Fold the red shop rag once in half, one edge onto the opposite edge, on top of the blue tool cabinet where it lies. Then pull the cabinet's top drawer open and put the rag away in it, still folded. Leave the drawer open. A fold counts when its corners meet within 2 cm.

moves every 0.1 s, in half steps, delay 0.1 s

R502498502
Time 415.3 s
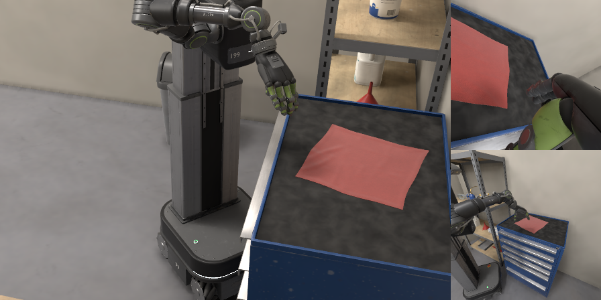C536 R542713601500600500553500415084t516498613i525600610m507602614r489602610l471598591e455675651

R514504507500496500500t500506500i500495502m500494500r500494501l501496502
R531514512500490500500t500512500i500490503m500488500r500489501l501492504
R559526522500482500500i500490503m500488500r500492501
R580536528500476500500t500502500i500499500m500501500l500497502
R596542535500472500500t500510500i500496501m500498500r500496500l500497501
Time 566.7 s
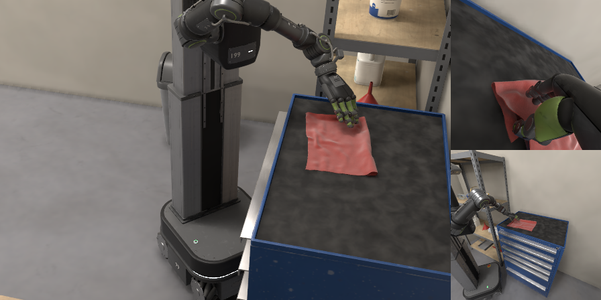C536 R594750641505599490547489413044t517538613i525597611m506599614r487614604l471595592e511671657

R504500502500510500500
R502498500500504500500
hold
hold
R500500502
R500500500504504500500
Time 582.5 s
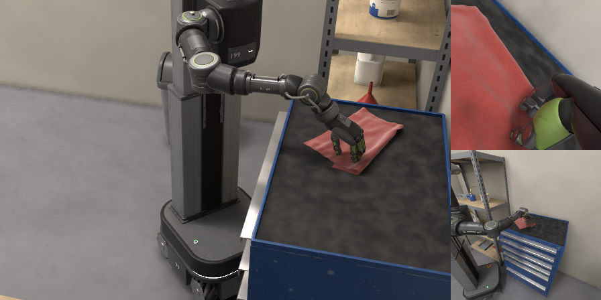C536 R588751598502600499592497462027t516528613i525571614m506573614r489574611l472575599e491713634

R462502527500540500500t501498501
R462502531500542500500
R466502534500542502500t501497501
R469504538502542502500e478496498
R477504541502540502500t500496500e490500499
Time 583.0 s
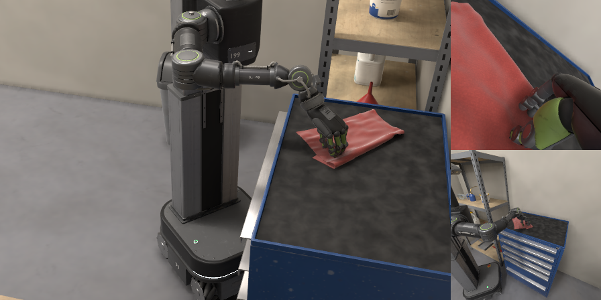C536 R579751605502600498574497433027t517529613i525571614m506573614r489574611l472575599e481710633

R481502543500540500500e498500498
R485498537500534500500t500495500
R490492529500526500500
R495476518500514502500t500497501
R499458508t500501500
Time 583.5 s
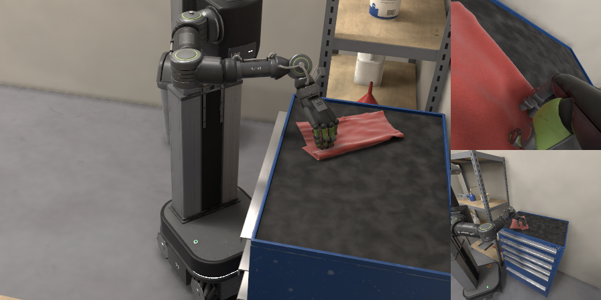C536 R576750613502600498556497417032t516524613i525571614m506573614r489574611l472575599e481709633

R498454506500498500500t500502500
R493462510500492500500t500503500
R489476509500480500500
R489482509498470500500e474506500
R489490511500462500500
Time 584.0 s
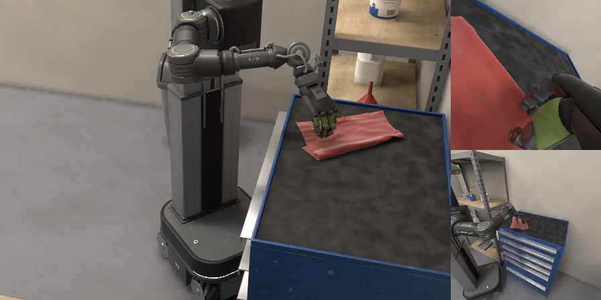C536 R574742614502600498565497424029t516527614i525571614m506573614r489574611l472575599e478706634

R487494513500460500500
R485496513500460500500
R485494515498460500500
R485496515500460500500
R487496515500462500500
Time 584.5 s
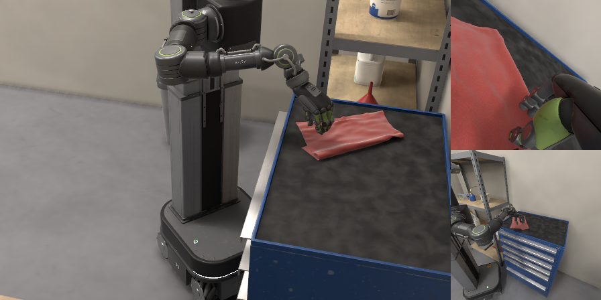C536 R571741617503600498586497450029t516527614i525571614m506573614r489574611l472575599e470707635

R489496511500472500500
R493498508500480500500e486508503
R498498506e492510501
hold
R502498502500500500500
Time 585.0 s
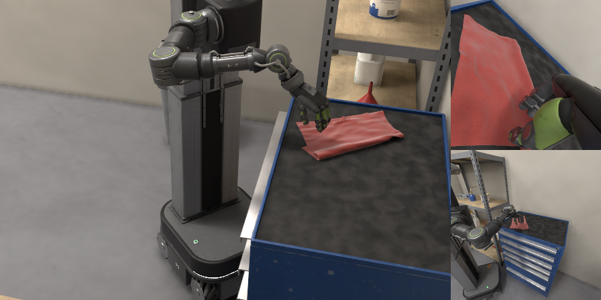C536 R569741618503600498593496463029t516527614i525571614m506573614r489574611l472575599e467709635

R502500502
hold
R500498502500504500500t500496500i500506500m500505500r500504500l500504499
R500500500500510500500t500490500i500512500m500510500r500510500l500508498
R500500498500518500500t500488500i500514500m500512500r500512500l500511497
R500500496500526500500l500508498
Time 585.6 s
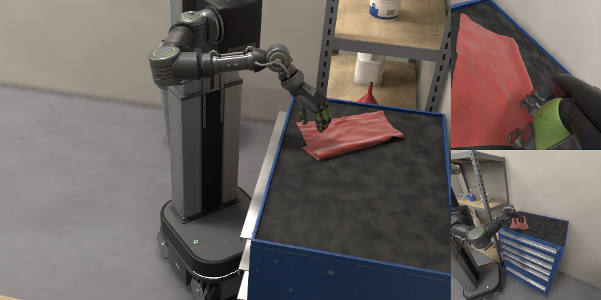C536 R569741618503600499591496458045t516520614i525580614m506581615r489582611l472581597e467708635

R500500494500532500500l500503499
R499502492500536500500
R499502492500538500500l500501500
R499502492500538500500l500500501
R501502492500538502500e522500496
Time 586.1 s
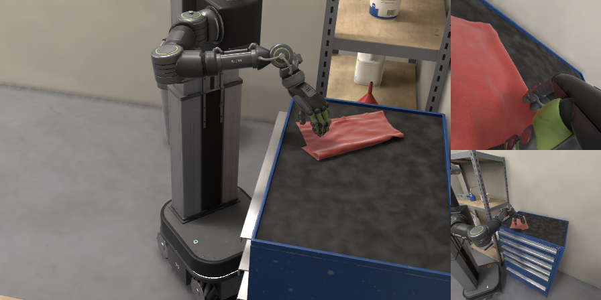C536 R568742615503600498574497433055t516515614i525586613m506585614r489586611l472586596e469707635

R501502492498538502500l500501500
R501502492500538500500
R499502492500538500500
R499502490500538500500
R499502492498538502500
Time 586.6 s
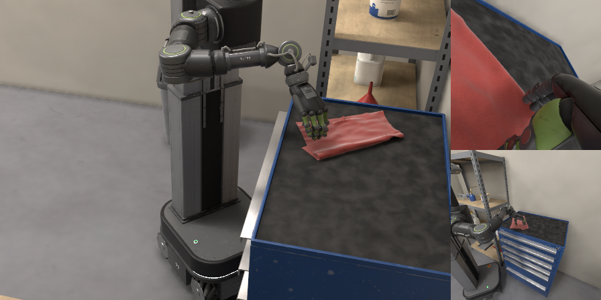C536 R568742612502600498549497413055t516515614i525586613m506585614r489586611l472586596e475706634

R499502492500536502500
R500502494500536500500e532504498
R500502494500532500500
R500504498498524500500
R500504498498516500500
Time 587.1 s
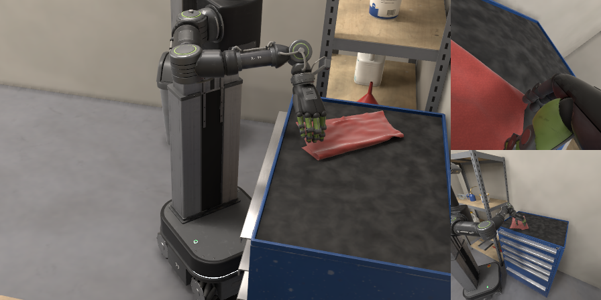C536 R568743610501600497523497403055t516515614i525586613m506585614r489586611l472586596e482706634

R500508500
R500510500
R500512502
R500510502
hold
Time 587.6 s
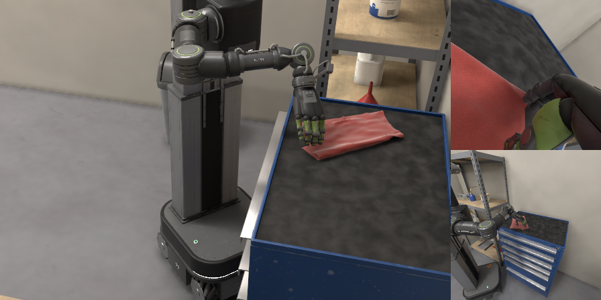C536 R568746610501600497520496402055t516515614i525586613m506585614r489586611l472586596e482706634

hold
hold
R500506502
R500512502
R500518502
R502518502
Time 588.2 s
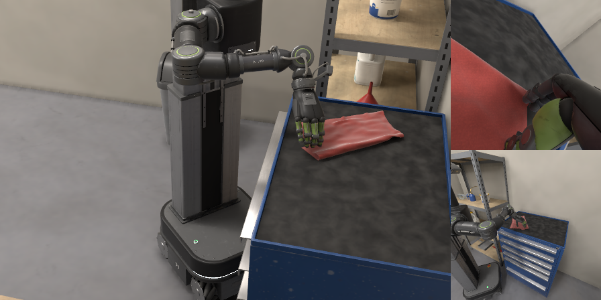C536 R567748610501600497520497402055t516515614i525586613m506585614r489586611l472586596e482707634

R502518502
R502516504
hold
hold
R500502502
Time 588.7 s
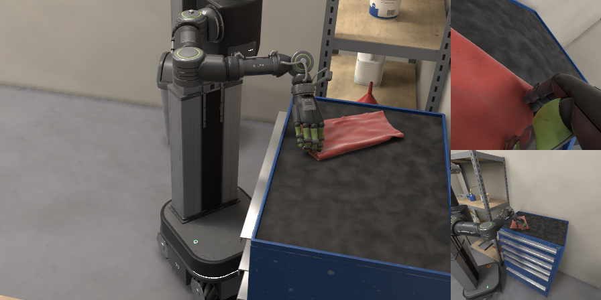C536 R568751610501600497520497402054t516515614i525586613m506585614r489586611l472586596e482708633

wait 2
R502502500t500505500i500499500m500495500r500494500l500496501
R502502496
R502502494
R502502494t500505500m500495500r500495500
R502502494t500505500m500495500r500495500
R502502494i500503500m500495500r500495500l500503499
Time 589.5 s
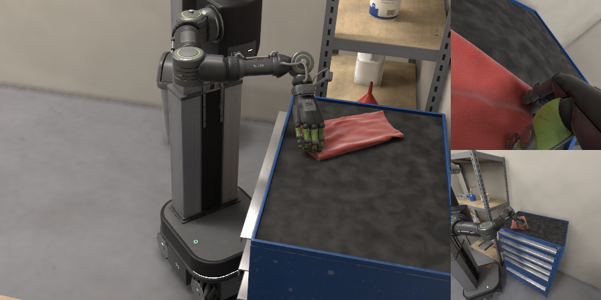C536 R568751609501600497520497402047t516519614i525585613m506579614r489579611l472582597e482708634

R502502494t500505500i500505500m500495500r500495500l500505499
R502500494502500502500t500505500m500495500r500495500
R500500494506500502500t500505500m501495500r500495500l500504499
R501498492508500503500t501505500m501494500r500495500
R503498492t500505500m500494500r500495500
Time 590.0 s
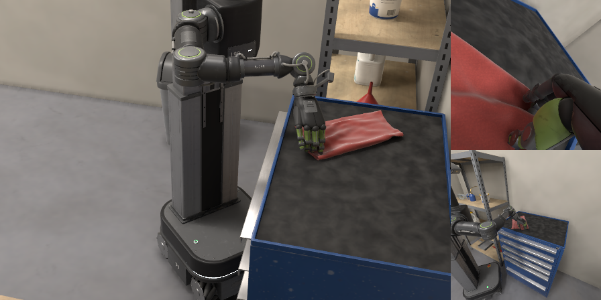C536 R568751607500600499520499402039t516525614i525588613m506572614r489572611l471588596e483708634

R502498494502500500500t500505500m500495500r500495500
R502500496502500500500t500505500m500494500r500495500
R502498496t500505500m500494500r500495500
R502500496t500506500m500494500r500495500
R502500496t500506500m500494500r500495500
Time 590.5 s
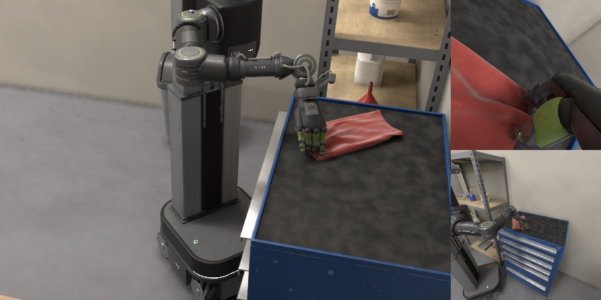C536 R569751605500600502520502402028t516531614i525588613m507563615r489564611l471589595e484708634

R502500496502500500500t500506500m500494500r500495500
R502500496t500506500m500494500r500495500
R502500496t500507500m500494500r500495500e502506500
R502500496t500507500m500494500r500495500e502506500
Rt500507499m500495500r500495500e500508500
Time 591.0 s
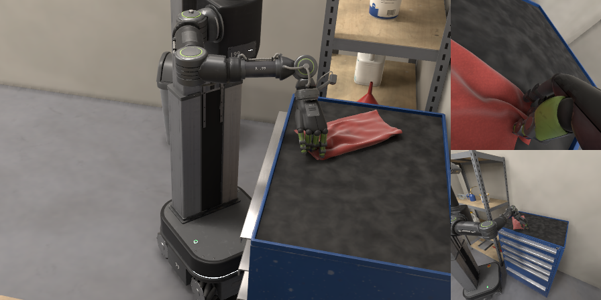C536 R569751604500600503520503402017t516539614i525588613m507555615r489557611l471589595e484708634

R500500500502500500500t501509498r500494500
R500500502t501506499i500499501r500499500
R500500502500500500500t501512497i500496501m499496498r500509499
Rt501516495i500493501m499494497
Rt501518494i500494501
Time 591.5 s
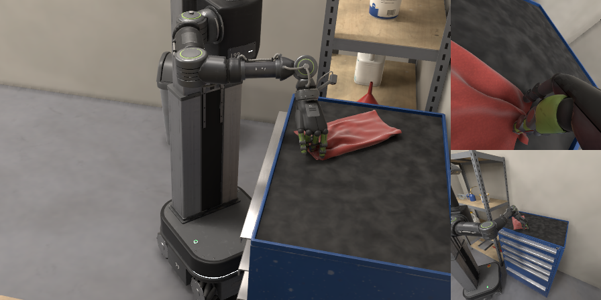C536 R569751603500600504520504402013t516540614i525586613m507553616r489556612l471589595e484709634

Rr500505500
Ri500497500r500501500
Rt501516494i500497500r500499500
hold
R502500500
R502494500
R502488500
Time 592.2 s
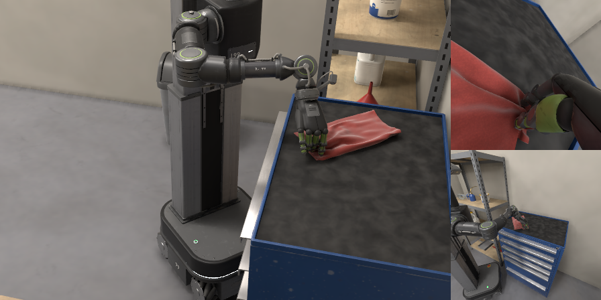C536 R569751603500600504520504402006t518545613i524579614m507556616r489562611l471589595e484708634

R502482500
R502480500
R502478500
R502482500
hold
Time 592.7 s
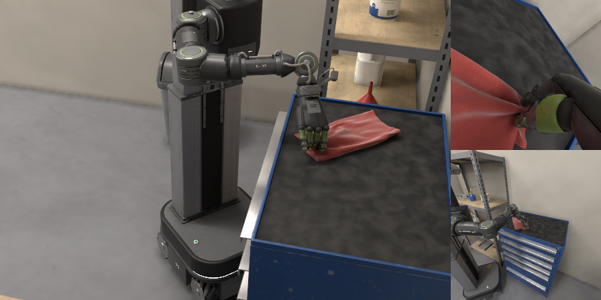C536 R569747603500600504520504402005t518546613i524579614m507556616r489562611l471589595e485707634

R500494502
hold
hold
R504494496500496502500
R507488490502490502500
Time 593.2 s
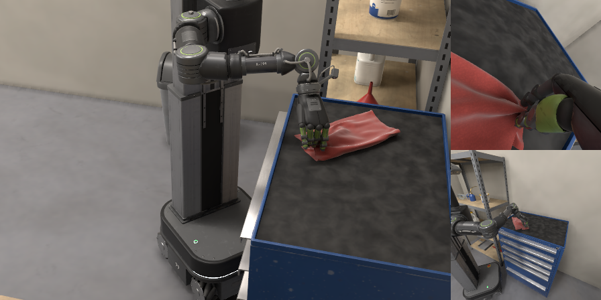C536 R569746603500600504521504402005t518546613i524579614m507556616r489562611l471589595e485706634

R511484485502486500500
R511484483502484500500
R513486483504484500500
R513488483504482500500
R513490483504484500500
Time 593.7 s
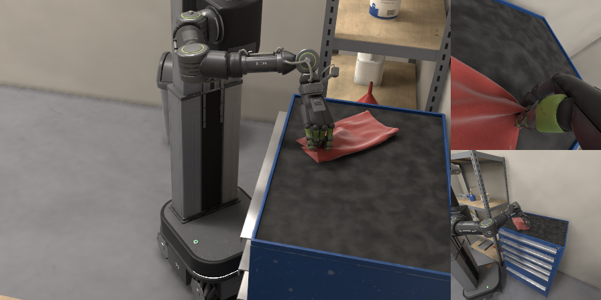C536 R572743598498600506532507406005t518547613i524579614m507556617r489562611l471589595e487705634

R511494487504486502500
R507496492502492500500
R502498498500496500500
hold
R500498504
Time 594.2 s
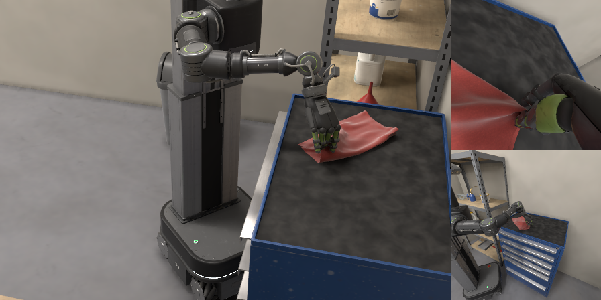C536 R573742595497600508540509409005t518547613i524579614m507556617r489562611l471589595e488705634

hold
hold
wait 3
R502500494502498502500
R507504486506494502500
R509508481508494503500
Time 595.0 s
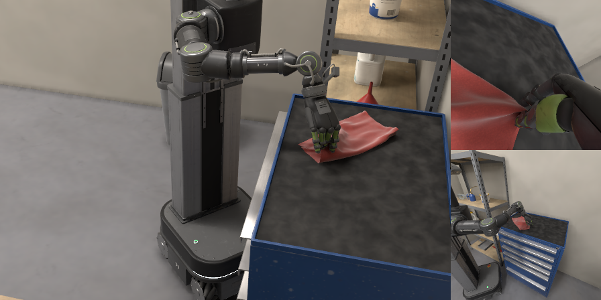C536 R574742595496600509540510409005t518547613i524579614m507556617r489562611l471589595e489705634

R509508481508494503500
R507508480508494505500e528510504
R507510480508494505500
R507514482508496505500
R509514485508496505500
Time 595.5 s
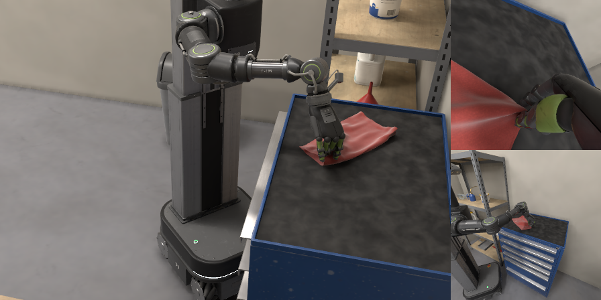C536 R575745589492598516545518412005t518547613i524579614m507556617r489562611l471589595e496706635

R509514487508496505500
R507512486506496504500
R505508492504498502500
R502502498
hold
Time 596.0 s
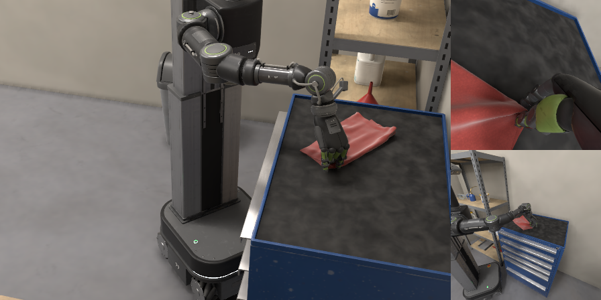C536 R577748586488597521546524415005t518547613i524579614m507556617r489562611l471589595e502707637

hold
Rt500511495l500499500
Rt499504498i500499500m500497498r500503501l500496501
Rt498490501i500496500m500508500r500508501l500494502
Rt498483501i500495500m500515498r500508500l500490503
Rt498479501m499515499r500507500
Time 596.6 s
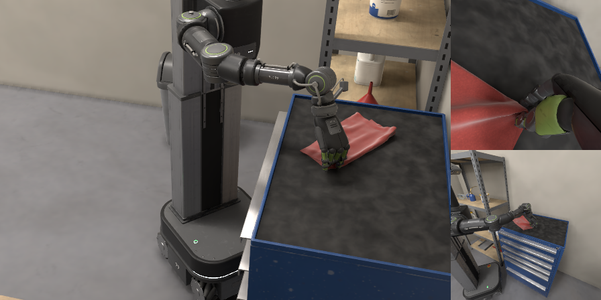C536 R577748586489597521546524415011t517541613i524576614m507562616r489567612l471583597e502707637

Rm499512499r500506500l500495501
Rt500492500m500506499l501495501
Rm500502499r500503500
hold
hold
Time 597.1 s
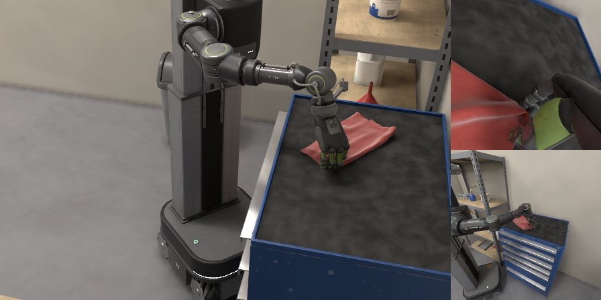C536 R577748586489597521546524415031t516527613i524573614m506573614r489574611l472575599e502707637

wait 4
R500498502
R502498498494498498500
R504498494490498495500
R507498492486496493500
R509496493487496491500
R509494491487496491500
